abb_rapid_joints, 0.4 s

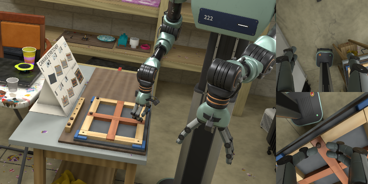R joints -40 9 110 7 -70 13, 176 -276 70, 0 0 -100, 98 -18 0, 19, tips 0 -19 129, 12 17 130, -12 17 130. L joints 51 -15 51 -10 -103 100, 639 94 340, 0 0 -100, 0 -100 0, 126, tips 0 75 145, 12 -74 147, -12 -74 147. Torso joints 932. Base. Camera 1463 177 891, -84 -32 -45, -41 90 13
T_ROB_R: MoveAbsJ [-40.1,9.0,110.3,7.3,-70.0,13.5], vmax, fine, tool0;
T_ROB_R: g_MoveTo 18.7;
T_ROB_R: Set_thumb [0.0,-18.6,129.1];
T_ROB_R: Set_index [11.5,17.2,130.2];
T_ROB_R: Set_middle [-11.5,17.2,130.1];
T_ROB_L: MoveAbsJ [51.1,-15.4,51.4,-9.9,-103.4,99.8], vmax, fine, tool0;
T_ROB_L: g_MoveTo 126.1;
T_ROB_L: Set_thumb [0.0,75.1,145.4];
T_ROB_L: Set_index [11.5,-74.1,146.5];
T_ROB_L: Set_middle [-11.5,-74.1,146.5];
Set_torso [932.1];
Set_base [0.0,0.0,0.0];

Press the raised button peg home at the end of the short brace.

T_ROB_R: MoveAbsJ [-38.1,8.5,106.5,7.1,-68.2,12.7], vmax, fine, tool0;
T_ROB_R: g_MoveTo 18.3;
T_ROB_R: Set_thumb [0.0,-18.5,129.2];
T_ROB_R: Set_index [11.5,16.7,130.1];
T_ROB_R: Set_middle [-11.5,16.9,130.0];
T_ROB_L: MoveAbsJ [51.1,-15.4,51.5,-9.9,-103.4,99.8], vmax, fine, tool0;
Set_base [0.1,0.0,0.0];
